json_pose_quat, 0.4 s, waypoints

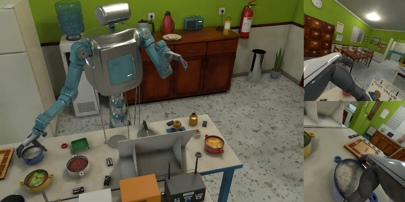R 215 -702 37, 18 -5 -98, -28 -96 0, 96, tips 15 -27 114, 21 120 115, 4 121 116. L 504 158 458, 66 -57 -50, -71 -69 -14, 96, tips 15 12 123, 21 -106 124, 4 -106 125. Base. Camera 1506 -727 1097, -69 48 -54, 59 81 -2
{"right": {"position": [0.215, -0.702, 0.037], "rotation": [0.014, 0.985, -0.142, 0.095], "gripper": 0.096, "thumb": [0.015, -0.027, 0.114], "index": [0.021, 0.120, 0.115], "middle": [0.004, 0.121, 0.116]}, "left": {"position": [0.504, 0.158, 0.458], "rotation": [0.135, 0.783, -0.367, 0.483], "gripper": 0.096, "thumb": [0.015, 0.012, 0.123], "index": [0.021, -0.106, 0.124], "middle": [0.004, -0.106, 0.125]}, "base": [0.000, 0.000, 0.000]}

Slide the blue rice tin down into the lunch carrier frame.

{"right": {"position": [0.215, -0.702, 0.035], "rotation": [0.015, 0.985, -0.142, 0.095], "thumb": [0.015, -0.022, 0.118], "index": [0.021, 0.115, 0.119], "middle": [0.004, 0.115, 0.120]}}
